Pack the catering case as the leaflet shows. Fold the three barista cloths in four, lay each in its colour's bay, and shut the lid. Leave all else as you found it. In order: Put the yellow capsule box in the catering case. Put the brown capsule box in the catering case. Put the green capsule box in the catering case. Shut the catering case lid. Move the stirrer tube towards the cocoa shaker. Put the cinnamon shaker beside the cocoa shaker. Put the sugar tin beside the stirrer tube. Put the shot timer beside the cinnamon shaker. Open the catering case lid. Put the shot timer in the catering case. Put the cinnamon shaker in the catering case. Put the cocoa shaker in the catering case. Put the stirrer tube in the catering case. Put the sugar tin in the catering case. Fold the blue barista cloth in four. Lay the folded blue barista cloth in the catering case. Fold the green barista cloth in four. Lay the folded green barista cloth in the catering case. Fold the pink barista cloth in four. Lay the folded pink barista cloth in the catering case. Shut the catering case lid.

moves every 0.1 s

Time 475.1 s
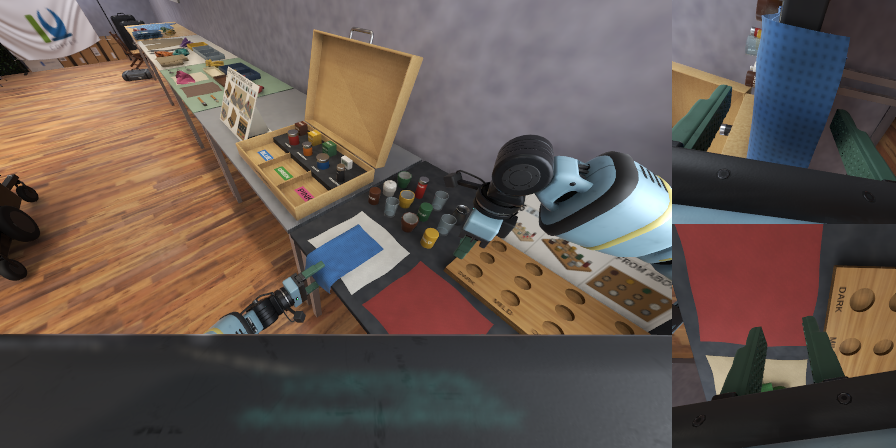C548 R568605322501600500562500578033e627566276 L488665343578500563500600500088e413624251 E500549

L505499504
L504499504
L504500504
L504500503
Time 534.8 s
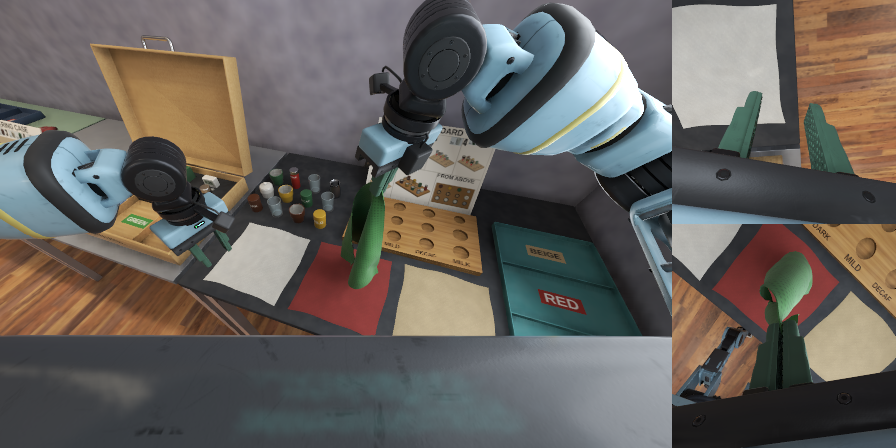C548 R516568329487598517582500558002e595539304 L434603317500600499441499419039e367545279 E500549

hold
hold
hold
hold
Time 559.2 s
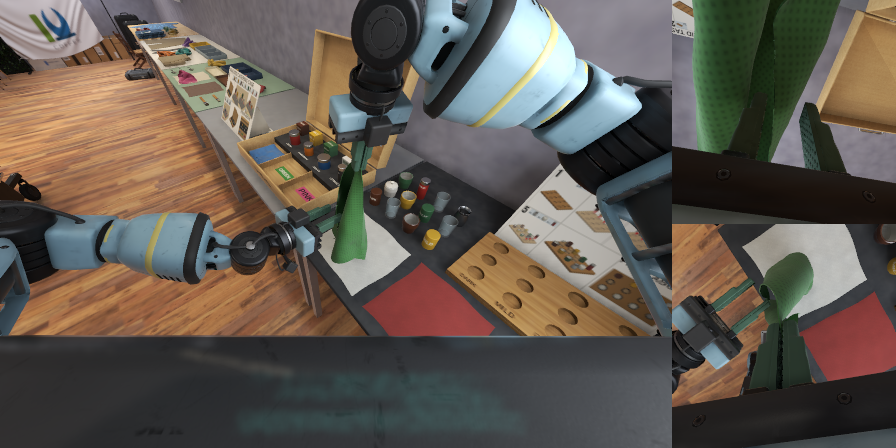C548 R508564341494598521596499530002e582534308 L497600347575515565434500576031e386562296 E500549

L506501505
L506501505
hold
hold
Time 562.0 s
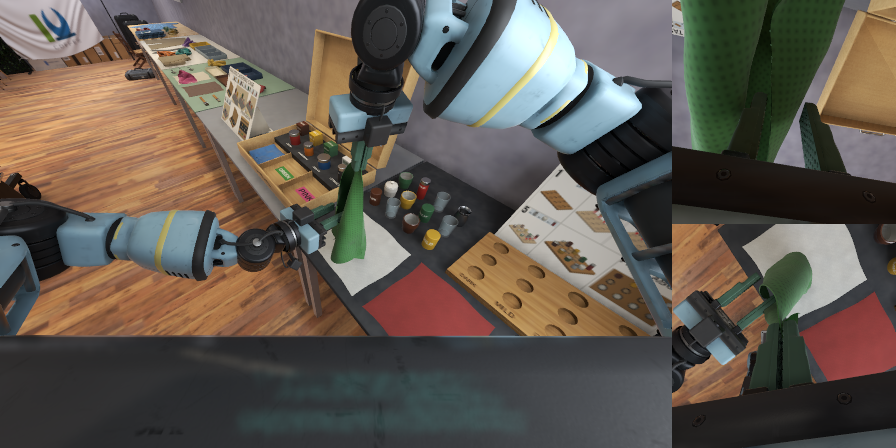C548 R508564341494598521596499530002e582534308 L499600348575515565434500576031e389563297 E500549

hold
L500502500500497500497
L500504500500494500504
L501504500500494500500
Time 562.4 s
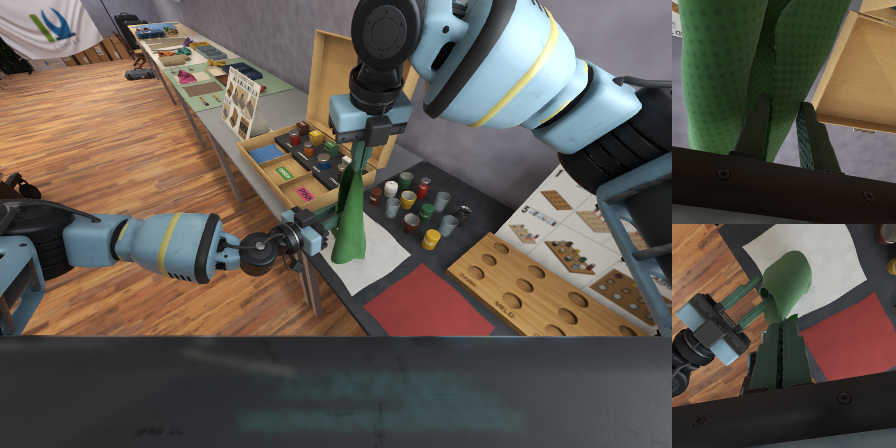C548 R508564341494598521596499530002e582534308 L499601348571515569430500572025e390564298 E500549

L501504500500494500497
L500505500500493500500
L500505500500493500500
L501505500500494500497
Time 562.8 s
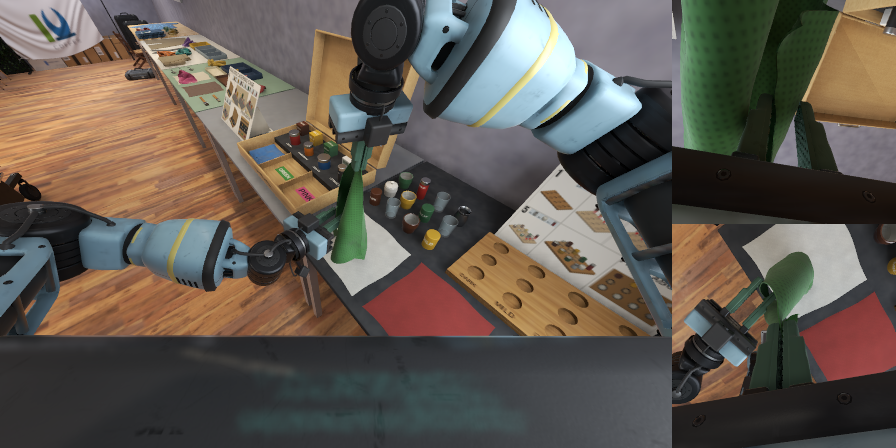C548 R508564341494598521596499530002e582534308 L500603349565515575424500566022e393566299 E500549

L501506500500495500500
L500508500500496501500
L500510499500497500500
L500510498500497500500e506506501
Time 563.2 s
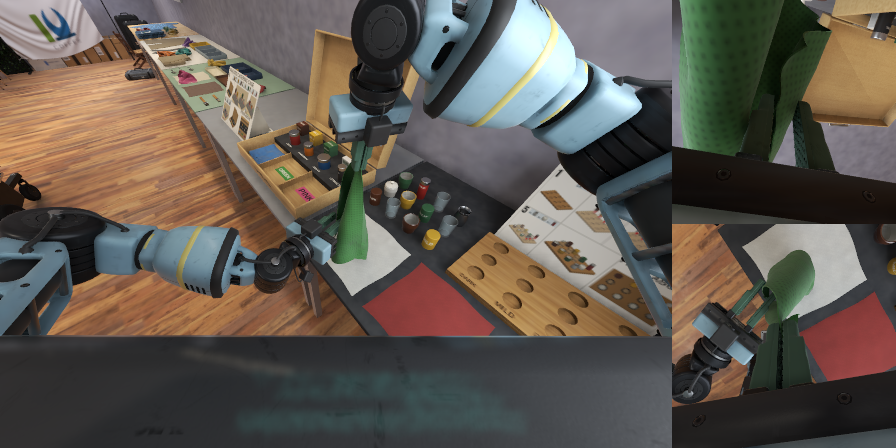C548 R508564341494598521596499530002e582534308 L500606348560515579421500561019e395569299 E500549

L500509498500496500497e506505501
L500509499500497500500e506507501
L500510498500497500500
L500510498500497500500
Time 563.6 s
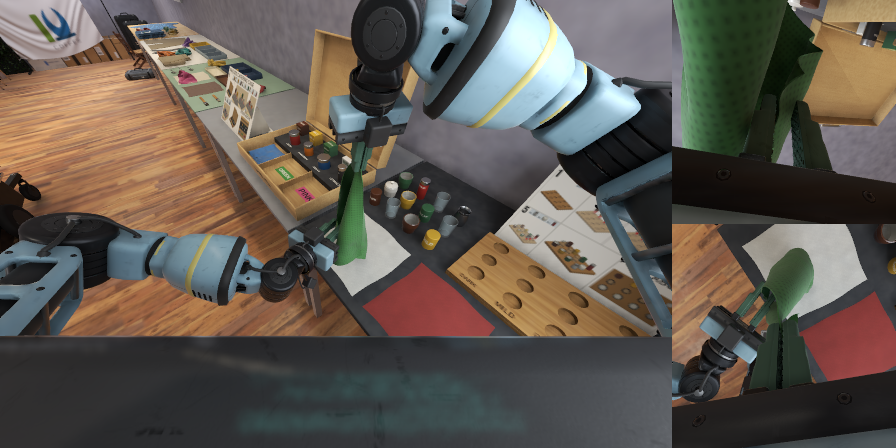C548 R508564341494598521596499530002e582535308 L500611347556515582417500556016e398572300 E500549

L500508499500497500497
L500510499500497500500
L500509499500497500500
L500505499500498500500
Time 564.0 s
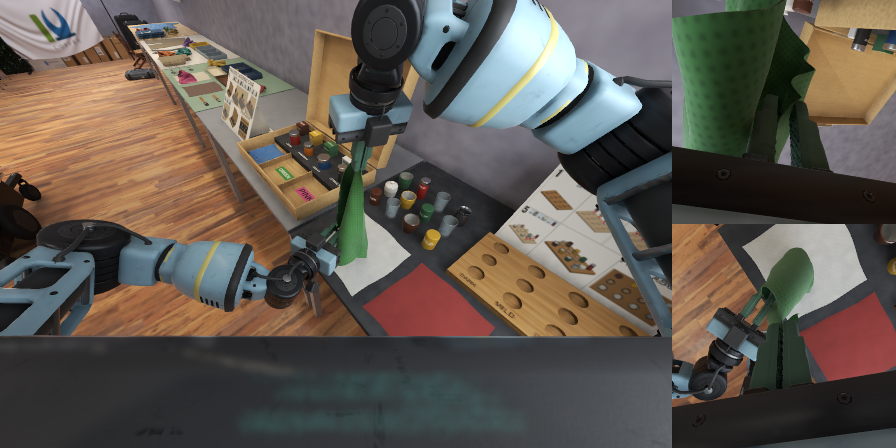C548 R508564341494598521596499530002e582534308 L500615347552515584415500552013e400576299 E500549

hold
hold
L500500500500500500505
hold
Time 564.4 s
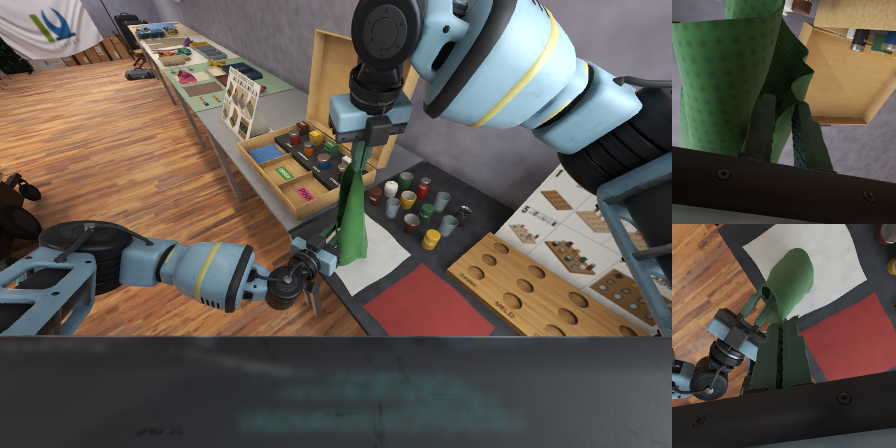C548 R508564341494598521596499530002e582534308 L500615347552515584415500552017e400576299 E500549

hold
L501500500500500500496
hold
L500500500
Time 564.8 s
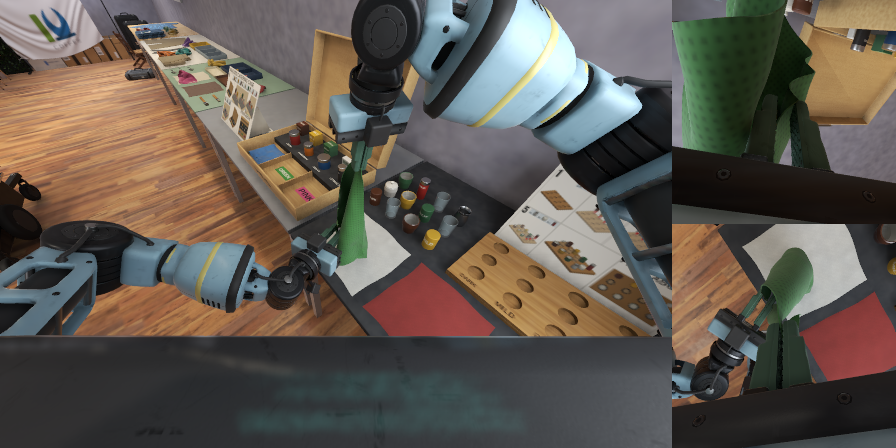C548 R508564341494598521596499530002e582534308 L500615347552515584415500552014e401576299 E500549

hold
hold
hold
hold
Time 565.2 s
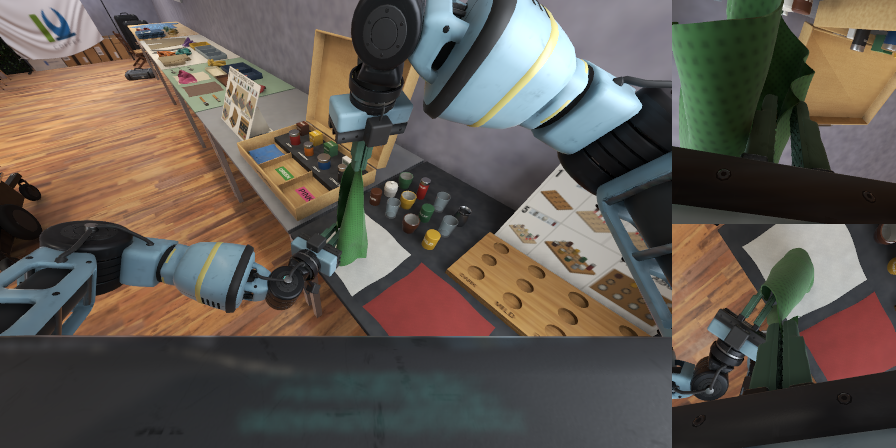C548 R508564341494598521596499530002e582534308 L500615347552515584415500552014e400576299 E500549

hold
hold
hold
hold
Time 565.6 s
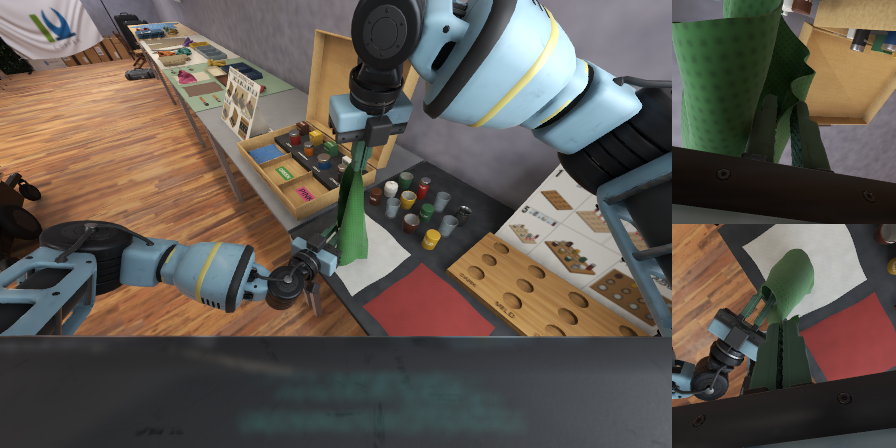C548 R508564341494598521596499530002e582534308 L500615347552515584415500552014e400576299 E500549

hold
hold
L500501500500500500495
L500502500
L500502500500500500497
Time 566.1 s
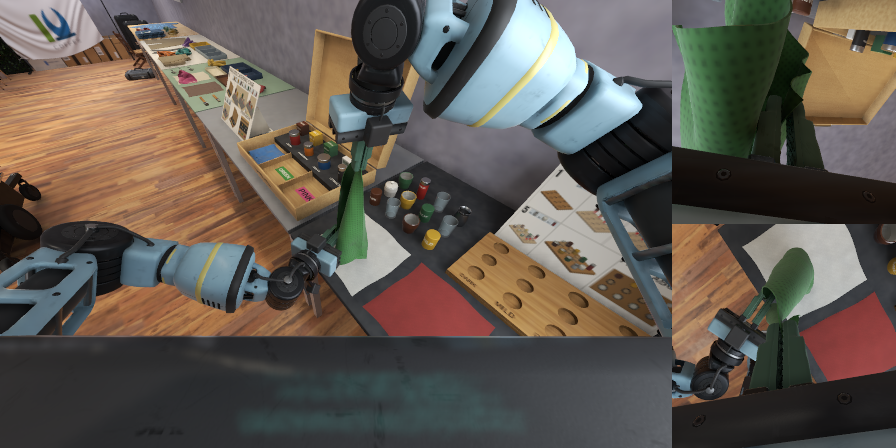C548 R508564341494598521596499530002e582534308 L500616347552515584415500552002e401577299 E500549

L500502500
L500501500500500500506
hold
hold
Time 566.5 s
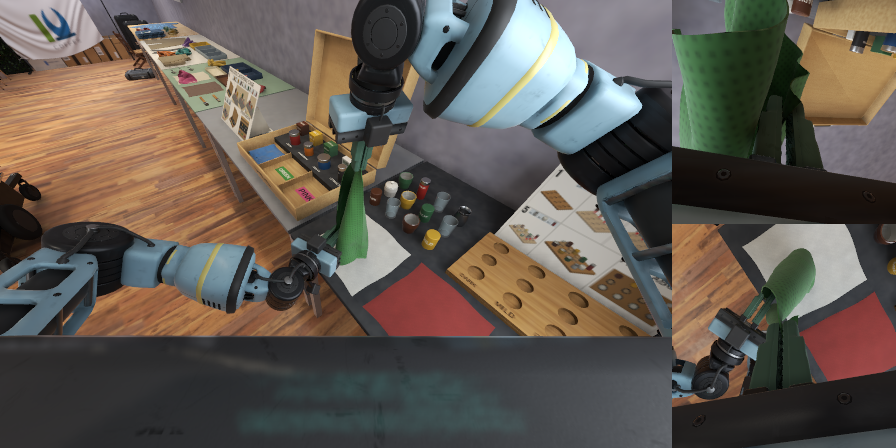C548 R508564341494598521596499530002e582534308 L500616347552515584415500552006e401577299 E500549

hold
hold
hold
L500500500500500500495
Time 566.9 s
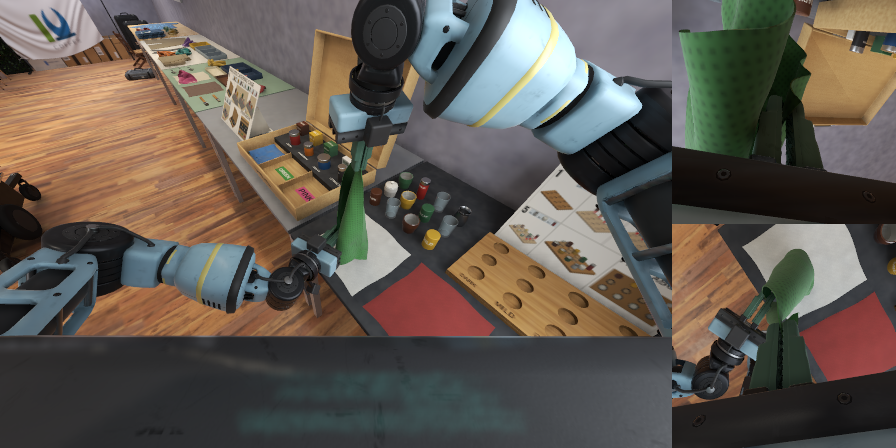C548 R508564341494598521596499530002e582534308 L500616347552515584415500552006e401577299 E500549

hold
hold
hold
hold
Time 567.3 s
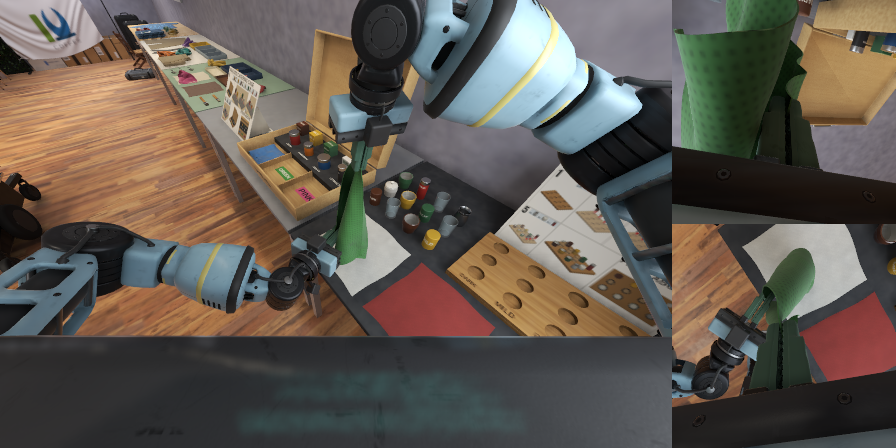C548 R508564341494598521596499530002e582534308 L500616347552515584415500552002e401577299 E500549

hold
hold
hold
hold
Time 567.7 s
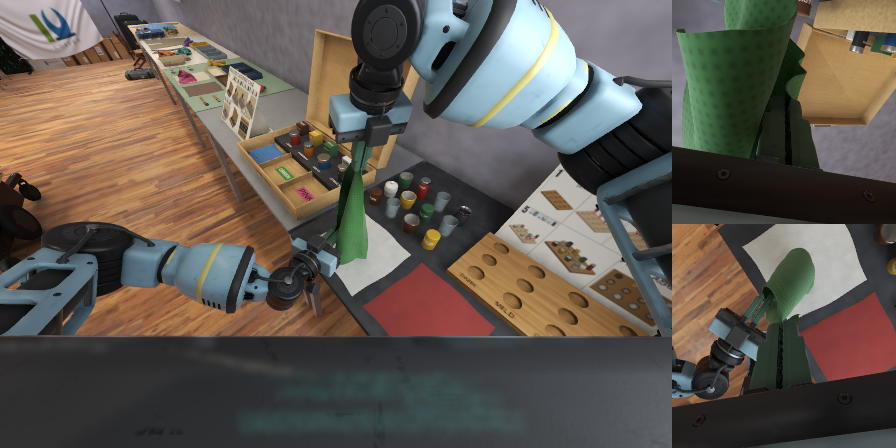C548 R508564341494598521596499530002e582534308 L500616347552515584415500552002e401577299 E500549

hold
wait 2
R504500502500494500500 L499495497497501503500
R508501504499488500500 L497490494494502506500
R509500505499487500500 L497489493492502507500
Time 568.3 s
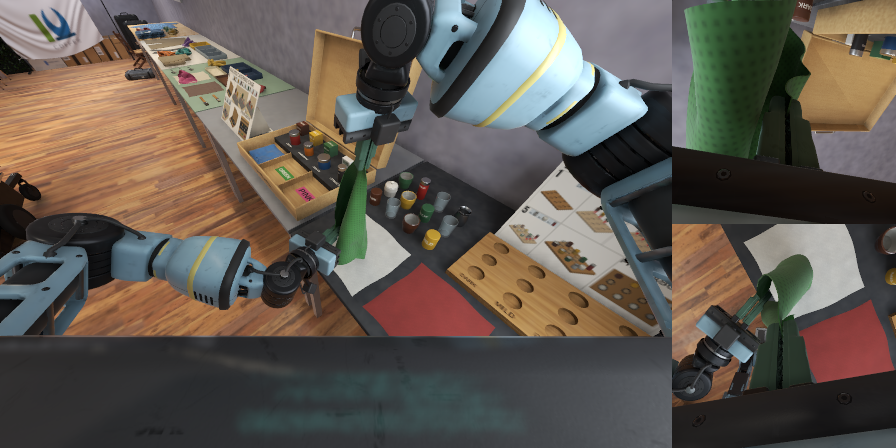C548 R510564342492598520591500540002e583535308 L499613345552523582416498554002e399573300 E500549

R509500505500486500500 L496490493492502506500
R509500505500486500500 L496489493492502506500
R509501505500486500500 L496489492492502507500
R509500505500486500500 L496489492493502507500
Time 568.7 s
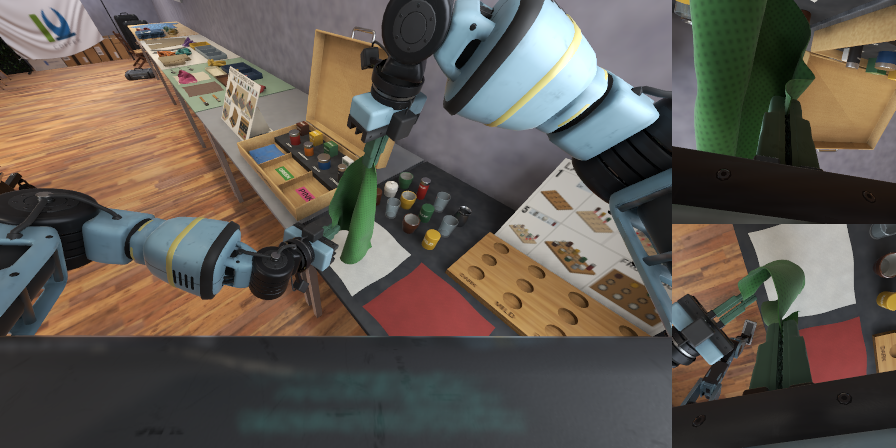C548 R514564345488598517581500559002e587537307 L497608342552537577418497557002e397563302 E500549

R509500505500486500500 L495489493493502507500
R509500505500486500500 L495489493492502507500
R509501505500486500500 L496489493492502507500
R509501505500486499500e507499497 L496489492492502507500e501468502
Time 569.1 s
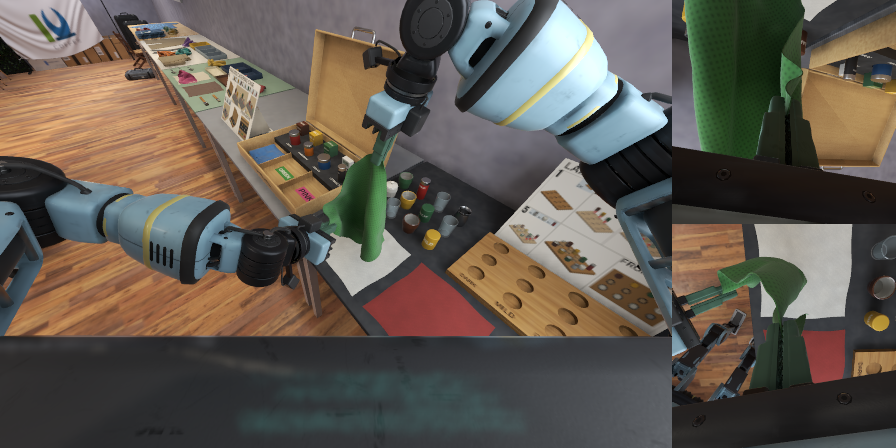C548 R518564347485598515568500573002e590539306 L495604339550549572420495559002e396551303 E500549

R510500505500486499500 L496489493492502506500e501467500
R510499505500486500500 L496488493492503506500e501469499
R509501504500486500500 L496489493492503507500e501471498
R509502505500486500500 L496490492493502507500e502472498
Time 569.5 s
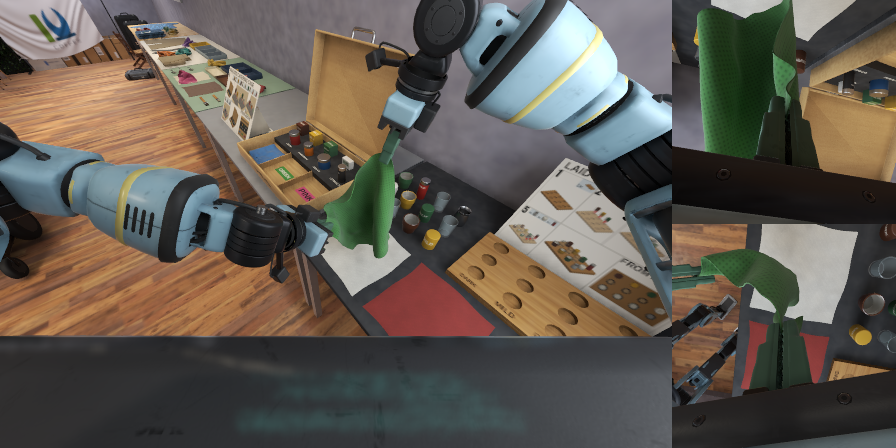C548 R522565349482598511549499587002e593539305 L493599335546563562423494563002e396538303 E500549

R509498505500486500500 L496487492493502507500
R509501504500486500500 L495489492492502507500
R509500504500486500500 L496488493492502506500
R507501503500486499500 L498488494492502507500
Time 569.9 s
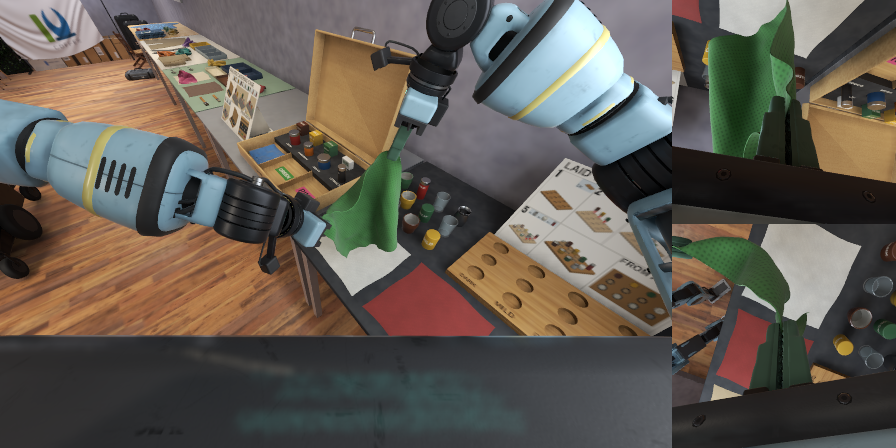C548 R526564351480598507531500595002e594540305 L491594332542573554425494566002e397525301 E500549

R506501503500486499500 L500488495492502507500
R505501503500486500500 L501488495493502507500
R505502503500486500500 L501488496493502507500
R504502503500486500500 L501488495492502506500
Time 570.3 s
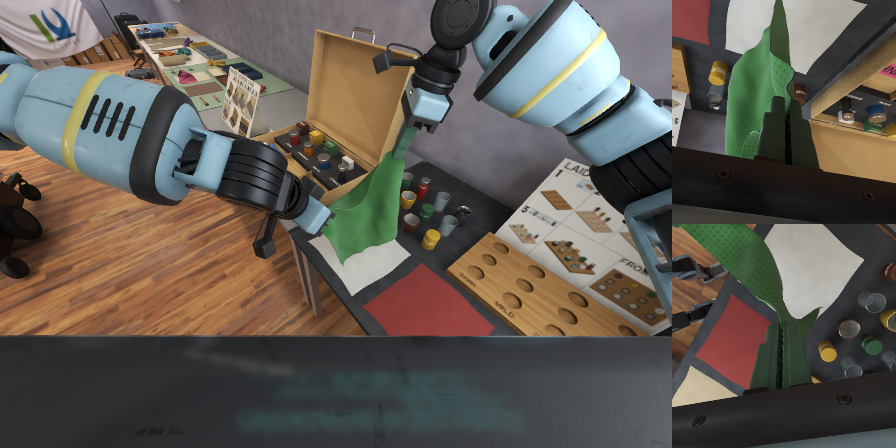C548 R529565352480598502508500600002e594541305 L492588330534584543428494569002e401514299 E500549

R504502503500486500500 L501488495492503506500
R505502503500486499500 L501487495492503507500
R505502503500486499500 L501487495492502507500
R505502502500486500500 L501487495493502507500
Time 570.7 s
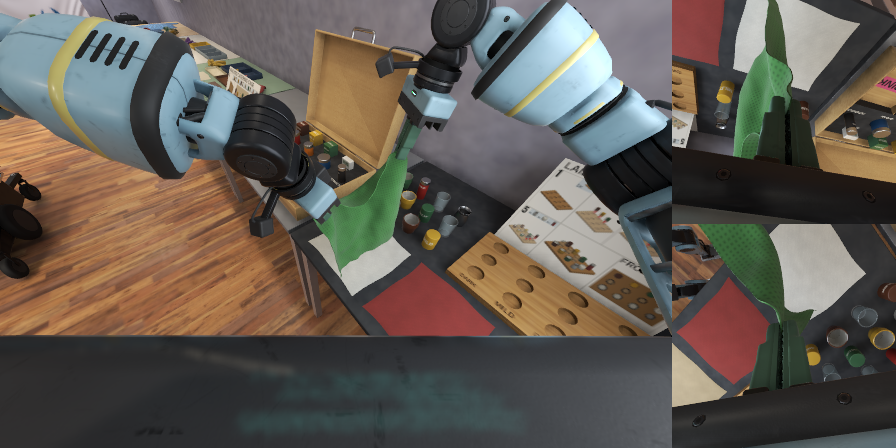C548 R531566353480598497486500599002e593541305 L492582328527591532431495572002e405508297 E500549

R505502503500486500500e500494499 L502487495493502507500
R505501504500486500500e500488499 L502487495492502506500
R505500504500486500500e498492500 L501487495492502506500
R505502503500486500500e497499501 L500488495492502507500
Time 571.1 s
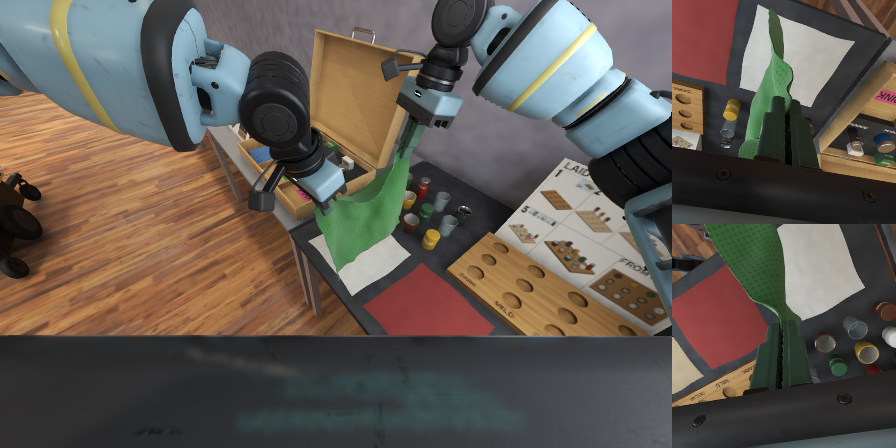C548 R533567355481598493465500594002e593538305 L493577326518596520433497575002e409506298 E500549

R505501503500486500500e496499501 L501487496493502507500
R504501503500486499500e497495501 L502487496493502506500
R504502503500486499500e497492501 L501487495492502506500
R504502504500486500500e497494501 L500487495492503507500
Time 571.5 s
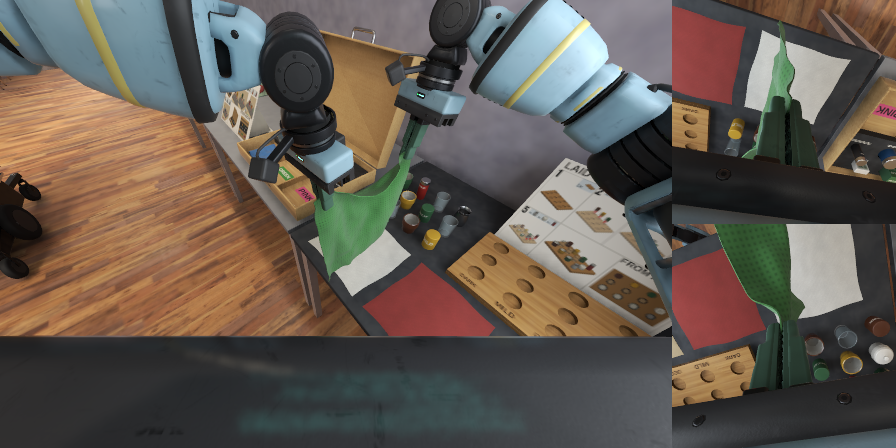C548 R535567356484598489446501584002e591537306 L493571323509599508436500577002e414504298 E500549

R504500504501487500500 L500486495493503506500
R503502502500492500500 L500493496496501504500
R501501500500497500500 L500498499
hold
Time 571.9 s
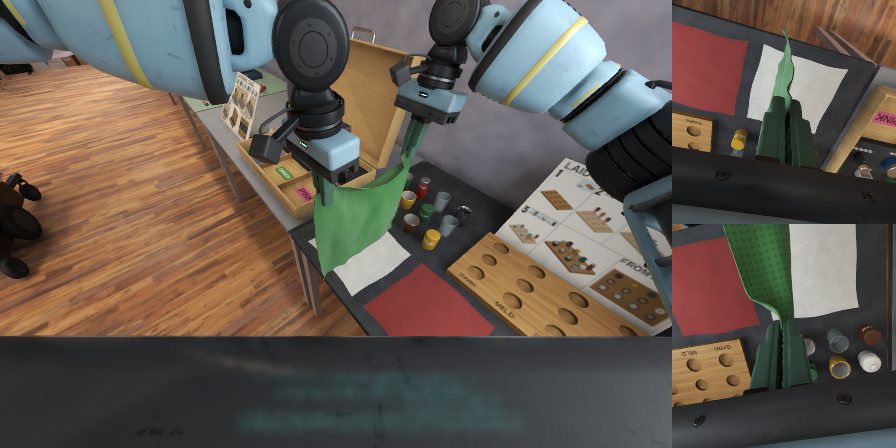C548 R536568357485598488437500578002e590536306 L493568322504600503437500578002e417503298 E500549

hold
hold
hold
hold
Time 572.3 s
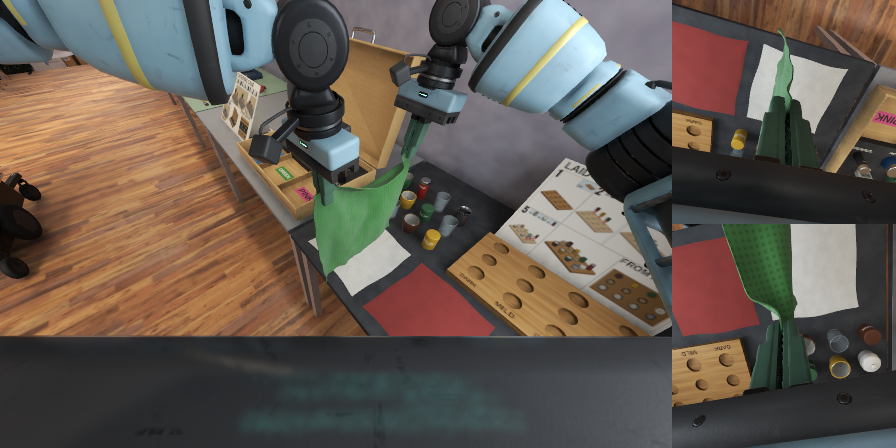C548 R536568357485598488438500578002e590536306 L493568322504600503437500578002e417503298 E500549

L500500501
hold
hold
hold
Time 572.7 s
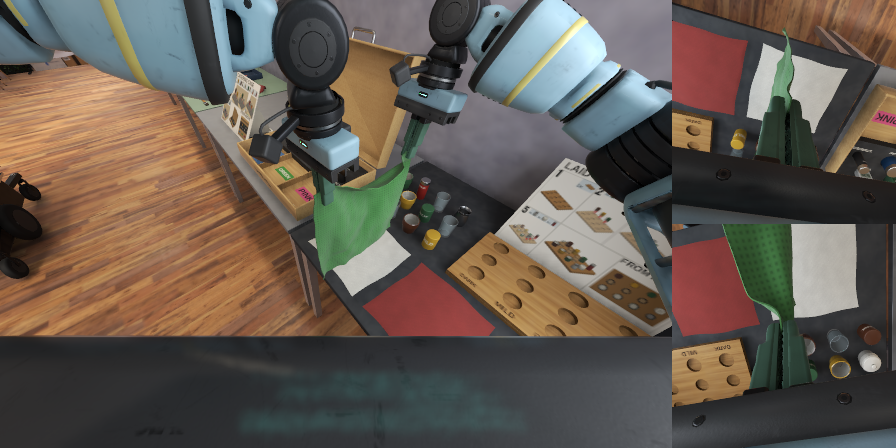C548 R536568357485598488438500578002e590536306 L493568322504600503437500578002e417503299 E500549

hold
hold
hold
hold
hold
